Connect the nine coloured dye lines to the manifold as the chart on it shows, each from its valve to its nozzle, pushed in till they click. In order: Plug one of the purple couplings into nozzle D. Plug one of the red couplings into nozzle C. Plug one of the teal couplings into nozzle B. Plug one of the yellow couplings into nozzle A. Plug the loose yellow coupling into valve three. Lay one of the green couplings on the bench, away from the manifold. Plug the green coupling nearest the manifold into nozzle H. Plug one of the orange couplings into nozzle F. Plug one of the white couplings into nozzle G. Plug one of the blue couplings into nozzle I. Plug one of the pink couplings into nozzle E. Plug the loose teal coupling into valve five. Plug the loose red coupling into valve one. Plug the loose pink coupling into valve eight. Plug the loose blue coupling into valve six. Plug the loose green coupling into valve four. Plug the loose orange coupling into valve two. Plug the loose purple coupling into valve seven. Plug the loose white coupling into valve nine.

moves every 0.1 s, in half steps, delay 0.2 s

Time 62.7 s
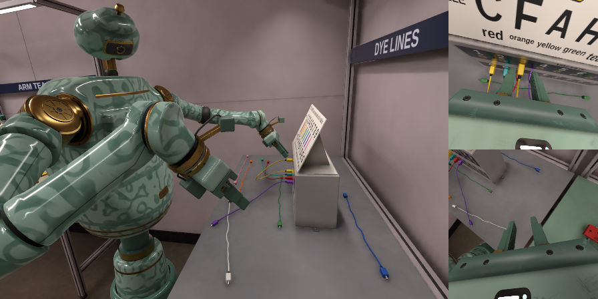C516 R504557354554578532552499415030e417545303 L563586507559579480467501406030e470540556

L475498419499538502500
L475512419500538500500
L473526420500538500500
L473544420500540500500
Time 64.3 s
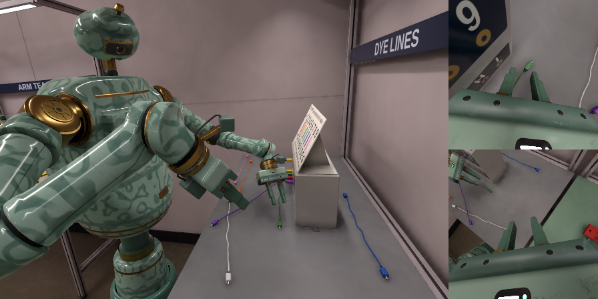C516 R504557353554578532552499415030e417545303 L543614444512579440402501482030e483563527

hold
hold
hold
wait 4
L501514496500500500508
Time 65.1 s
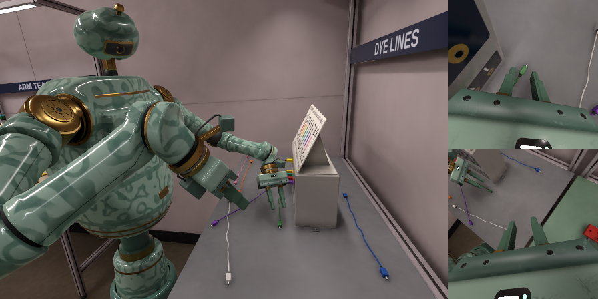C516 R504557353554578532552499415030e417545303 L542615442510579439401501485030e484564525

L500530490
L498546483
L497554480499500502500
L498546483
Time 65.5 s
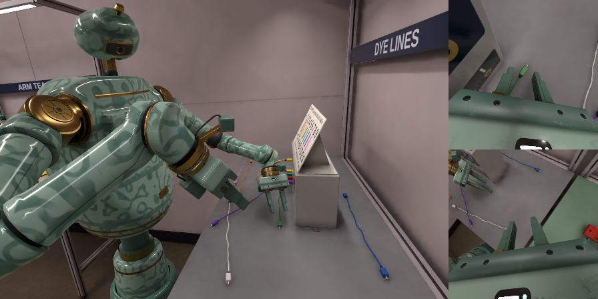C516 R504557353554578532552499415030e417545303 L542623440509579439401500485038e483566522

L498530489500498500500
L499514494
hold
hold
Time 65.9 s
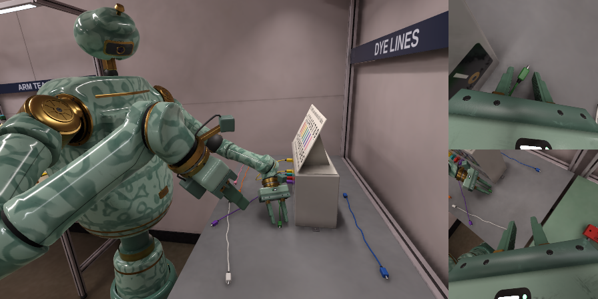C516 R504557353554578532552499415030e417545303 L541628437509579439401500485038e483569518

hold
L500500500500500500462
hold
hold
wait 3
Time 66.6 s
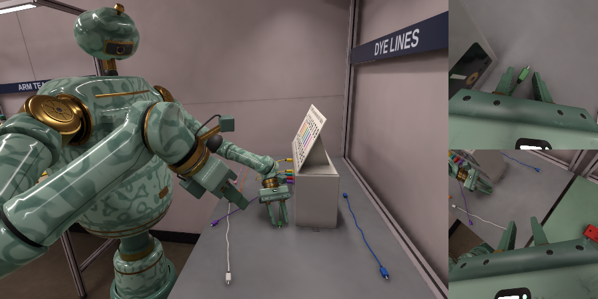C516 R504557353554578532552499415030e417545303 L542628437509579439401500485013e483569517

L496486505
L496466512
L492448501500504500500
L485440474500508500500
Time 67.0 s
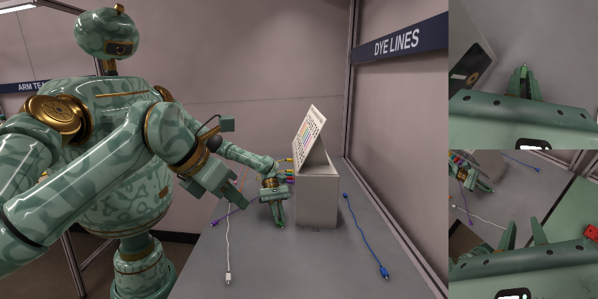C516 R504557353554578532552499415030e417545303 L541627438509579439401500485013e483568520

L477442443500512500500
L475448426500514500500
L474454418500516500500
L472464417500516500500
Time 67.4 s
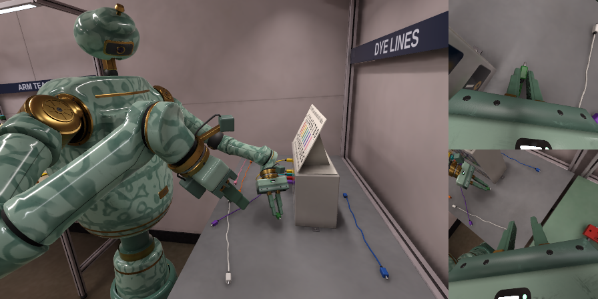C516 R504557353554578532552499415030e417545303 L538615431506579439400500491013e487565517

L468474416499516502500
L466488415499518502500
L466494412500518500500
L463498412500518500500
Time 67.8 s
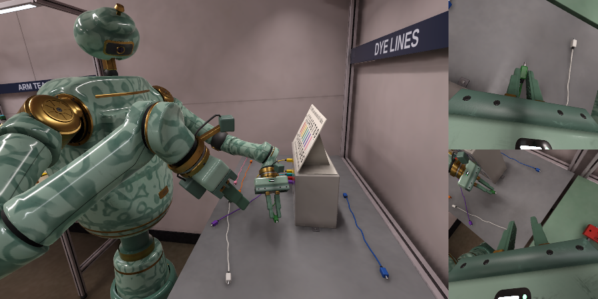C516 R504557353554578532552499415030e417545303 L531608411497579438400499504013e491565505

L463502412498518499500
L463508415498520499500
L467522420501518498500
L470544430501514498500
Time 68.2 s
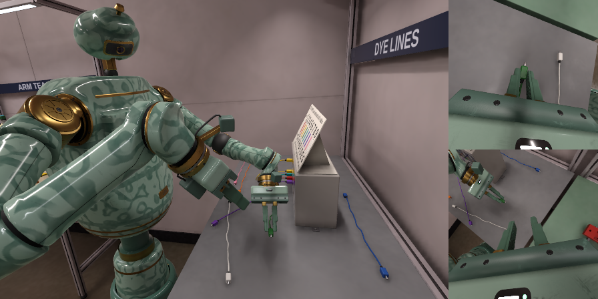C516 R504557353554578532552499415030e417545303 L523609393488578439402500518013e493565489

L474564441500512500500
L479574452498510499500
L484568468498506499500
L492550487
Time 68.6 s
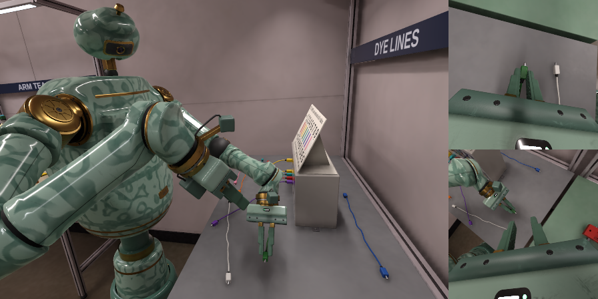C516 R504557353554578532552499415030e417545303 L518621379482578441404499528013e489566472

L498528499501500498500
hold
hold
hold
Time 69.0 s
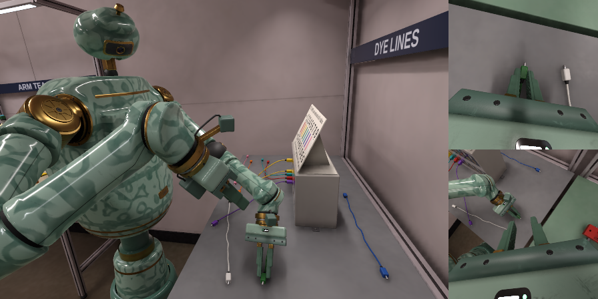C516 R504557353554578532552499415030e417545303 L517628377482579441404500529013e486567467

L500500500500500500517
hold
hold
hold
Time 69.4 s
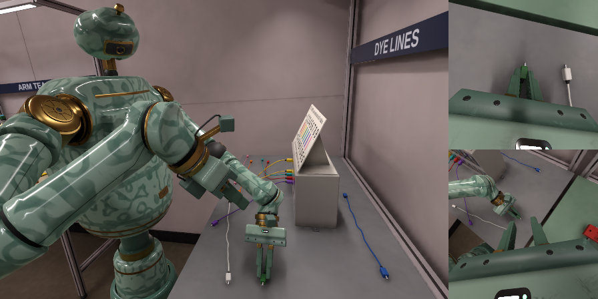C516 R504557353554578532552499415030e417545303 L517628377482579441404500529030e486566467

L503486510
L506464522
L512438537
L516420549
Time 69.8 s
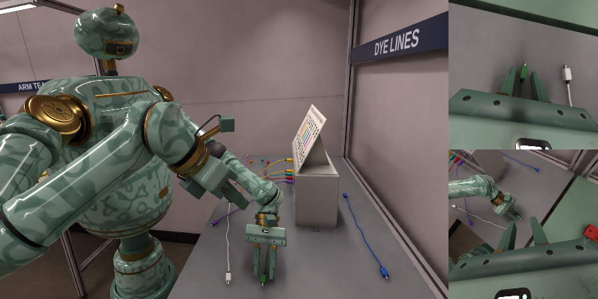C516 R504557353554578532552499415030e417545303 L518625379482579441404500529030e487567471

L515420551
L512434544
L507458528
L503480512
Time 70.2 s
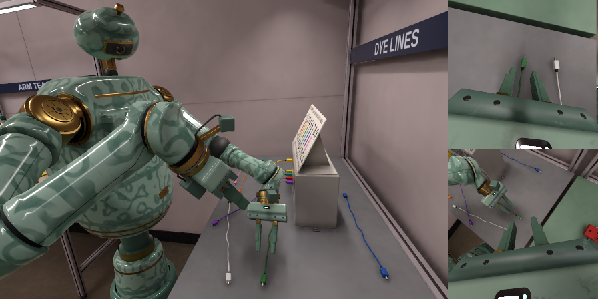C516 R504557354554578532552499415030e417545303 L520611388483579441404501529030e493564484

hold
hold
hold
L498498499e490510493
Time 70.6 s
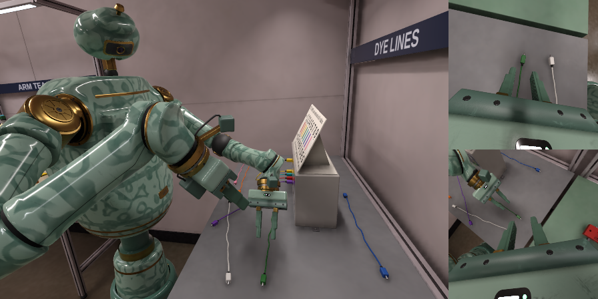C516 R504557353554578532552499415030e417545303 L521607391482579441404500529030e493564486

Le479524484
Le471530478
Le471528478
hold
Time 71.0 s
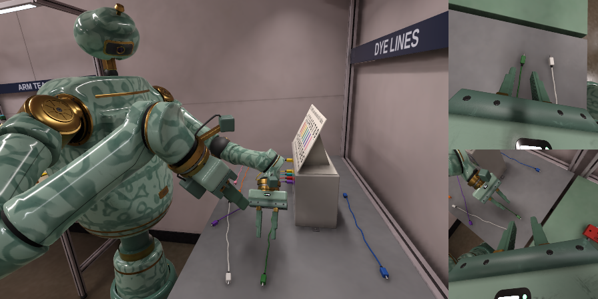C516 R504557353554578532552499415030e417545303 L521607391482579441404500529030e490568483

hold
hold
L500494510500490500500
L500486517500480500500
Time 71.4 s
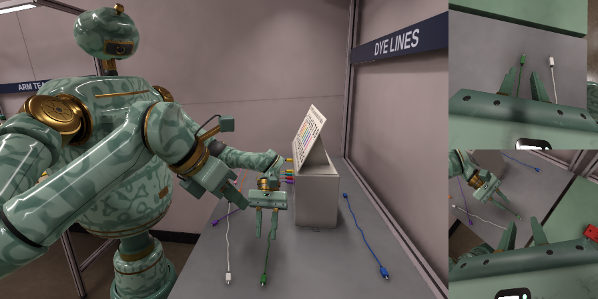C516 R504557353554578532552499415030e417545303 L521607391482579441404500529030e488569481

L500480527500470500500e484520541
L500476533500464500500e481522546
L501476536500462500500
L501474536500462500500
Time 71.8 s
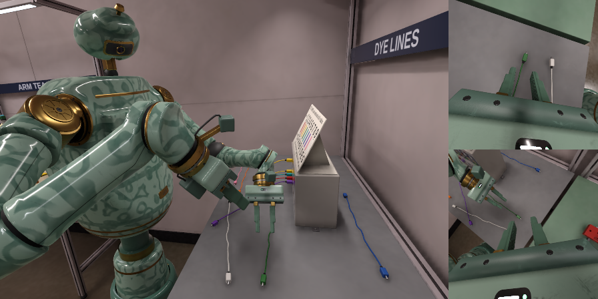C516 R504557353554578532552499415030e417545303 L521604396494579439400500510030e485573489

L501474536500462500500
L500476537500460500500
L500476537500460500500
L500474537500462500500
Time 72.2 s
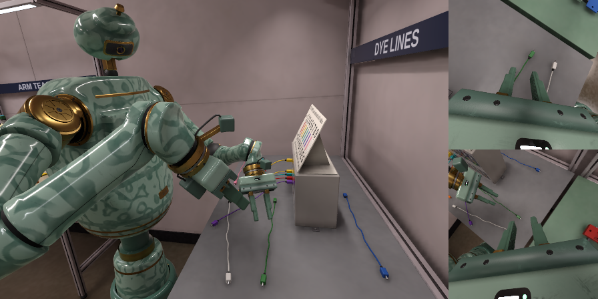C516 R504557353554578532552499415030e417545303 L521598405514579440403500477030e482576498

L501474538500462500500
L501474538500462500500e480512513
L501476538500460500500
L504478538500460500500
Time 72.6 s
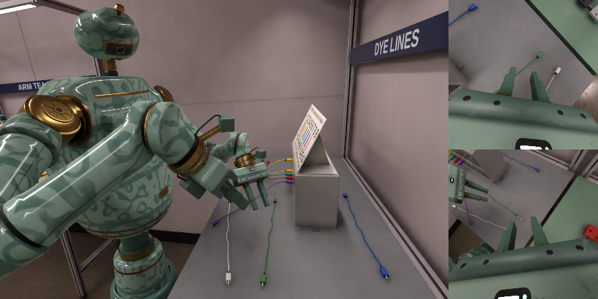C516 R504557353554578532552499415030e417545303 L522592413530579446413500451030e478578503

L510488537500460500500
L515496536500462500500
L521500536500462500500
L524502535500462500500
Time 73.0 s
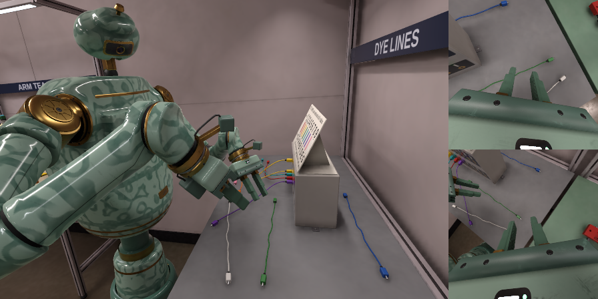C516 R504557353554578532552499415030e417545303 L524590421544578456430499428030e475580504

L522504534503460500500
L522504537503460500500
L522502537500460500500
L521502536500462500500
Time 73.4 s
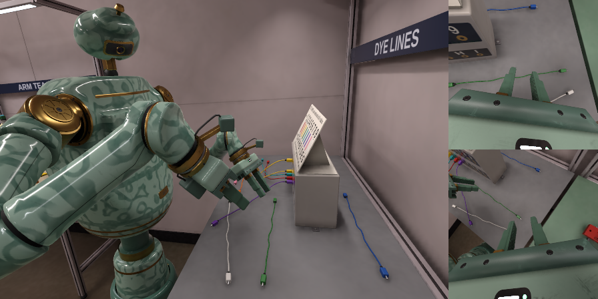C516 R504557353554578532552499415030e417545303 L529591427553579469450500413030e472582502

L521502536501462498500
L520502537501460498500
L520504537500460500500
L520504537500460500500
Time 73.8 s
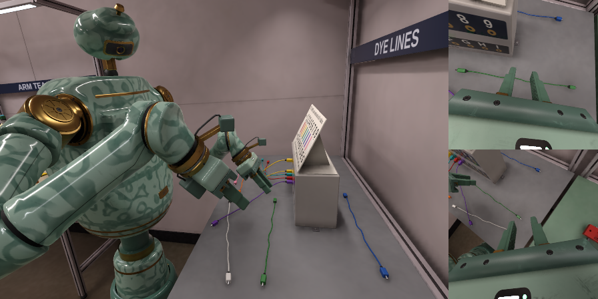C516 R504557353554578532552499415030e417545303 L533591435560579485477500403030e469584497

L520502537501460498500
L518502536501462498500e496502472
L518502536500462500500e498500473
L517502538500460500500e498500469
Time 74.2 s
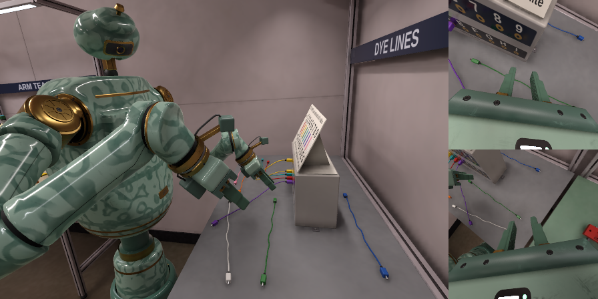C516 R504557353554578532552499415030e417545303 L537592443562579503505500400030e466586491

L517504538500460500500
L514508538501460498500
L511516538501462498500
L507524538502462501500
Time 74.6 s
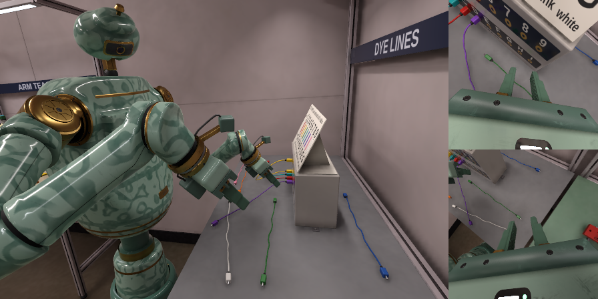C516 R504557353554578532552499415030e417545303 L541594451558579522537500407030e466586485

L506528539500462500500
L504530538500462500500
L504532538501460498500e501496488
L504532538501460498500
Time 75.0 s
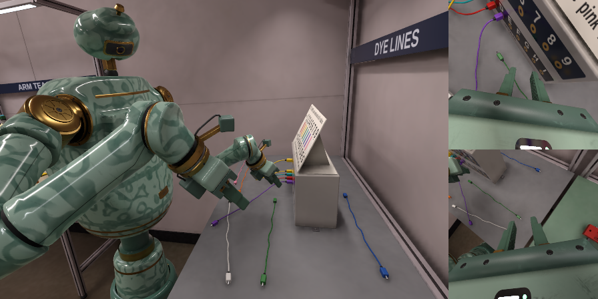C516 R504557353554578532552499415030e417545303 L543600460549579537561500421030e464586481

L506530539500460500500
L504530538500462500500
L504530535500462500500
L502530537500462500500
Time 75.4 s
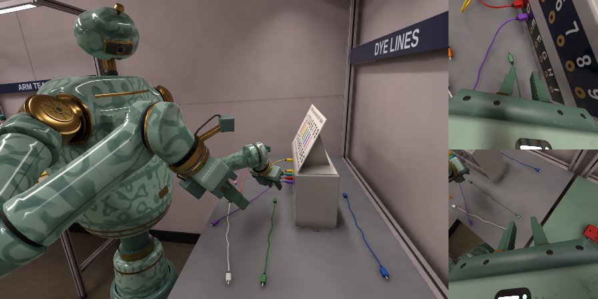C516 R504557353554578532552499415030e417545303 L544607467536579550581500442030e465585478

L502530537500462500500
L501528536501462498500
L501524528501468498500
L501518518500478500500e516492499
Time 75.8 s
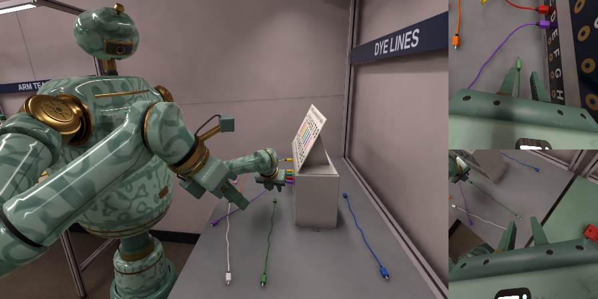C516 R504557353554578532552499415030e417545303 L544614475521579558594500466030e468582474

L500508510
L499502504500496500500
hold
hold
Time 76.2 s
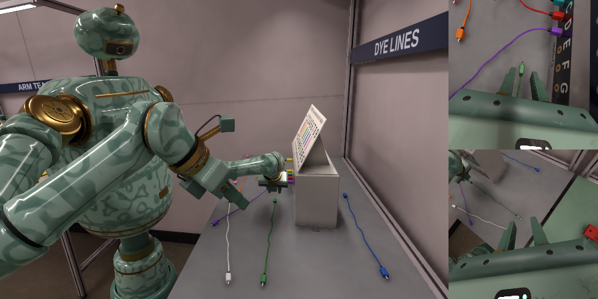C516 R504557354554578532552499415030e417545303 L545615477516579560596500474030e470581474

L502514507
L504532515498498499500
L503550522498494499500
L504558525498492499500
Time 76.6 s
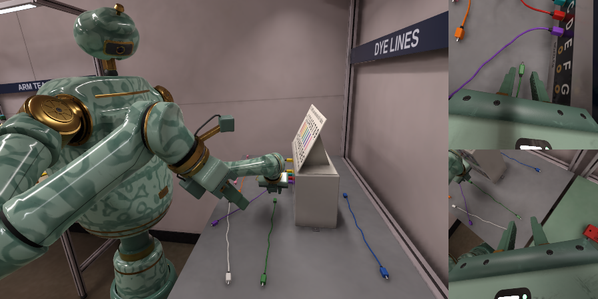C516 R504557353554578532552499415030e417545303 L545619478516579560597500474030e470582475

L503548522500494500500
L501532516500496500500
L500514507
hold
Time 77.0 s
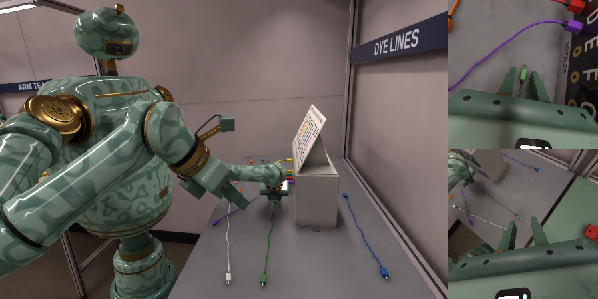C516 R504557353554578532552499415030e417545303 L546629483513579560598500479030e472581478

L500500500
hold
L500500500500500500470
hold
hold
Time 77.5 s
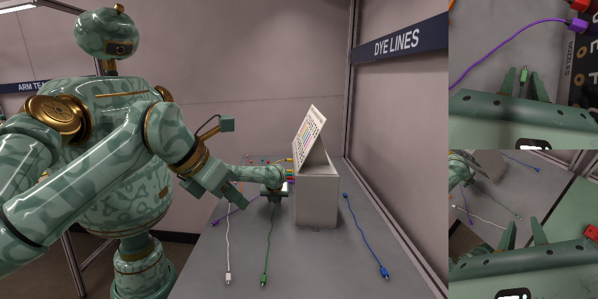C516 R504557353554578532552499415030e417545303 L546629483513579560598500479014e472581479

hold
L498494499
L499472492500504500500
L498444483500506500500
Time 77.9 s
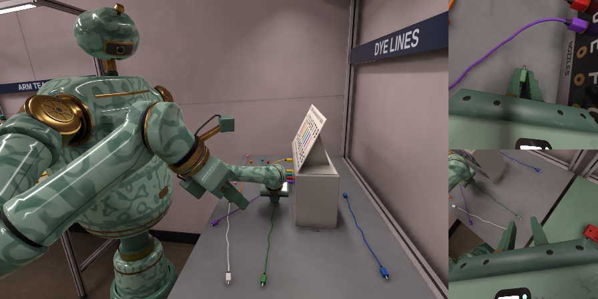C516 R504557353554578532552499415030e417545303 L546629483513579560598500479013e472581478

L496416475500510500500e490502480
L494406471500516500500e490500480
L496434475502526501500
L498470483502534501500
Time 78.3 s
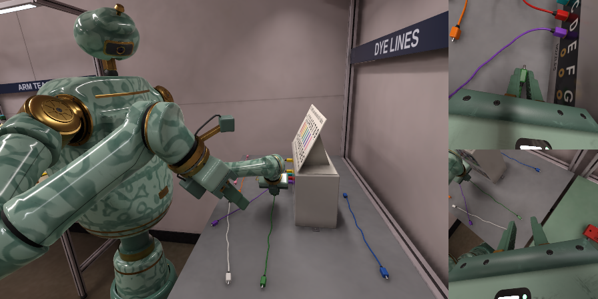C516 R504557353554578532552499415030e417545303 L545612477520579558595499469013e470582475

L500494487502538501500
L500500487500540500500
L500504487500540500500
L500504487500540500500e489512554
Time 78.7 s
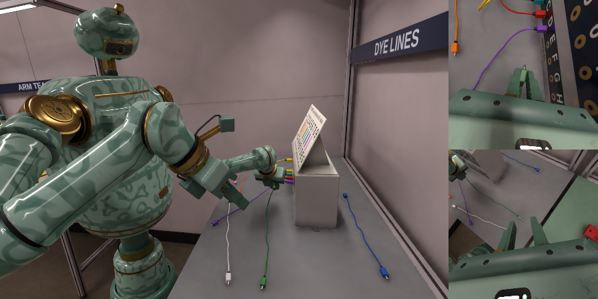C516 R504557353554578532552499415030e417545303 L545610474535579551583500444013e466585480

L500502487500540500500e494508558
L500502487499540502500e494504558
L498504486499540502500
L498504486500540500500
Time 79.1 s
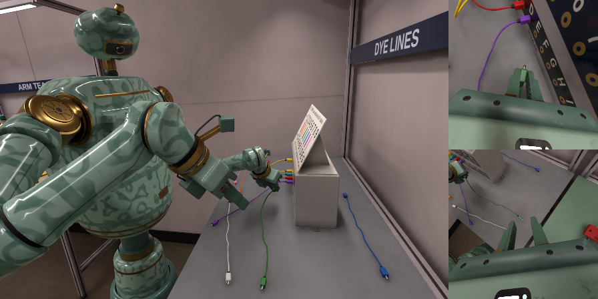C516 R504557353554578532552499415030e417545303 L545611471548579539563500422013e464587492

L499502484500538500500
L499502484499540502500
L496504485499540502500
L495502486498540499500e506486562
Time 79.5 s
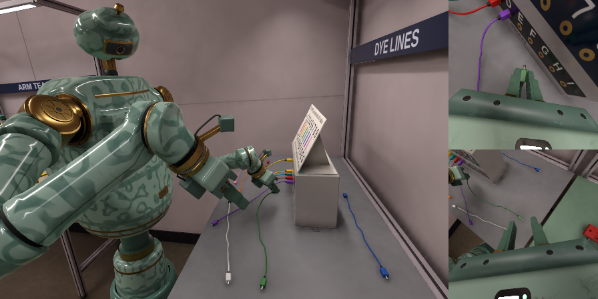C516 R504557353554578532552499415030e417545303 L545611468556579526541500409013e463586503

L496502485498540499500e509482562
L498502486500540500500e508478556
L496502485499540502500e507478550
L499502484499540502500e510476547
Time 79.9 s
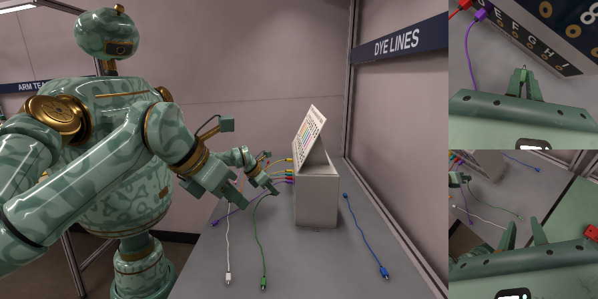C516 R504557353554578532552499415030e417545303 L544612464562579506510500401013e465583515

L513508482500540500500e518474539
L529516482500538500500
L536520482497528500500
L537516488498518499500
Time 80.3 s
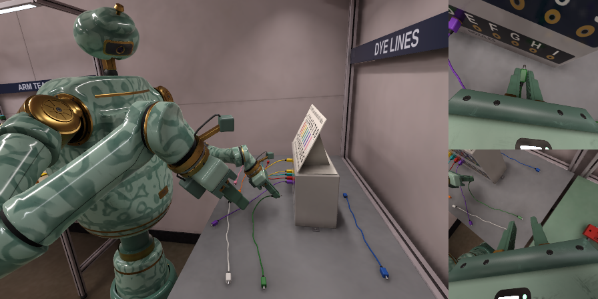C516 R504557353554578532552499415030e417545303 L547615460561579489482500402013e468578522

L525508494500510500500
L508502499500504500500
L500500500
hold
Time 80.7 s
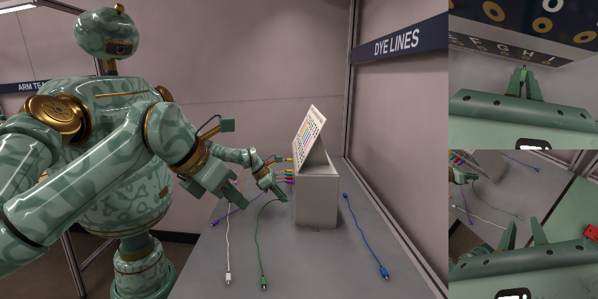C516 R504557353554578532552499415030e417545303 L552616459560579485476500403013e471576522

hold
L504500498
L507502498
L510502497
L510500497
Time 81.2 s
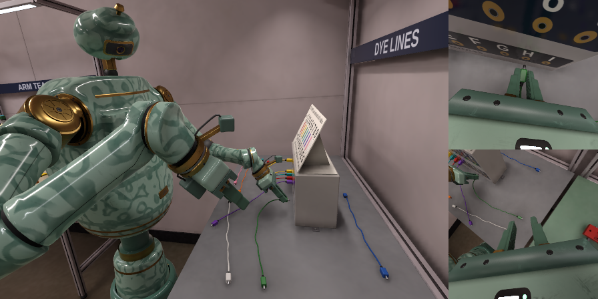C516 R504557353554578532552499415030e417545303 L552617459560579485476500403013e472576522

L510498497
L510498497
L511498498
L510500500
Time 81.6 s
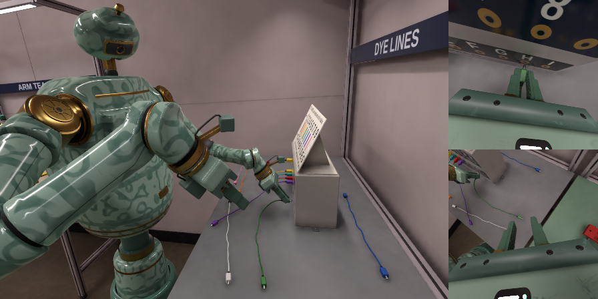C516 R504557353554578532552499415030e417545303 L555617458560579485476500403013e473576520

L510498497
L511498498
L512498497
L515498496
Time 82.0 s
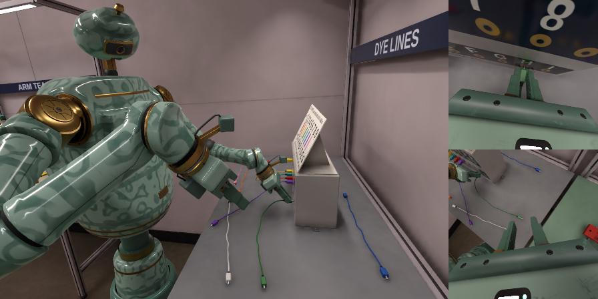C516 R504557354554578532552499415030e417545303 L556617458560579485476500403013e474575519

L518498496
L520498497
L518498496
L501500498500500500500
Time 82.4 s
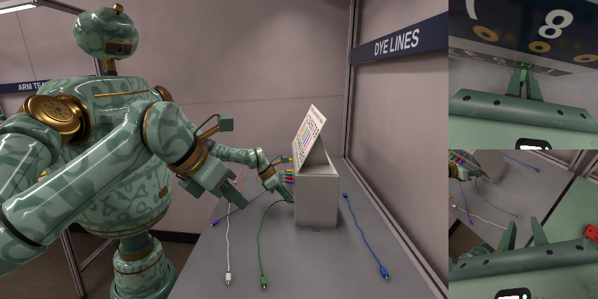C516 R503557354554578532552499415030e417545303 L557617458559579485476500403013e475575518

hold
L501500498500500497500
hold
hold
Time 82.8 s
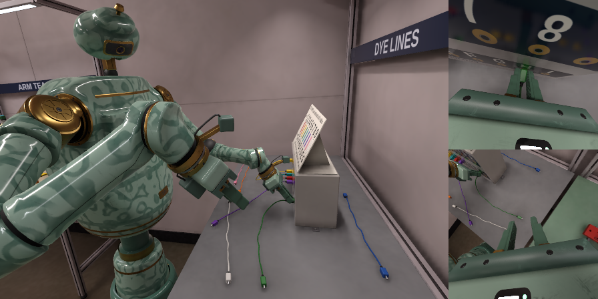C516 R504557354554578532552499415030e417545303 L557617458559579486476500403013e475575518

hold
L500500500500500500500
hold
hold
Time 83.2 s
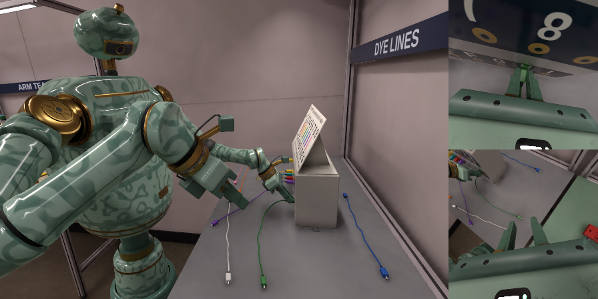C516 R504557353554578532552499415030e417545303 L557617458560579486476500403013e475575518

hold
L500500500500500500517
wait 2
L500500500
L497494500
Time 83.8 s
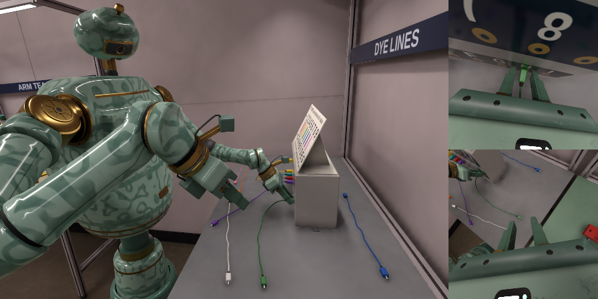C516 R504557353554578532552499415030e417545303 L558617458560579486476500403030e475575518

L485472504498502499500
L472454511498504499500
L462450524500516500500
L459454534500528500500
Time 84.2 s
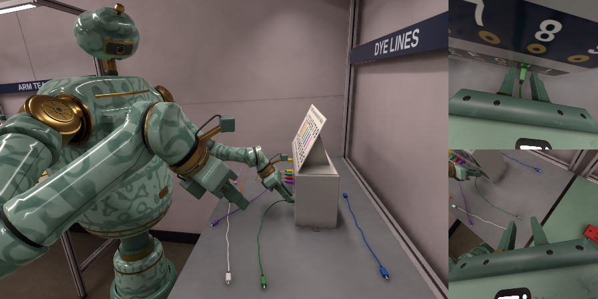C516 R504557353554578532552499415030e417545303 L555612459560579485475500403030e474575521

L460464540500536500500
L463474542499538502500
L466478542499538502500
L465478544500538500500
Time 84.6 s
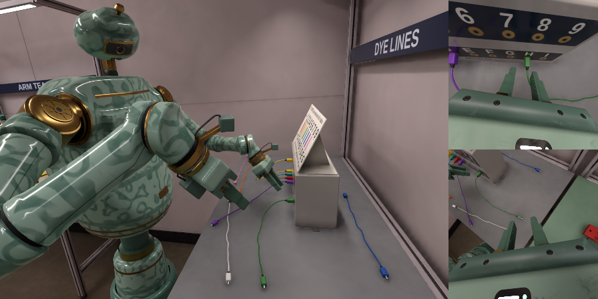C516 R504557354554578532552499415030e417545303 L546604467554579470451500413030e470566537

L463484542500538500500
L463490542500540500500
L463498542499540502500
L464502545499538502500
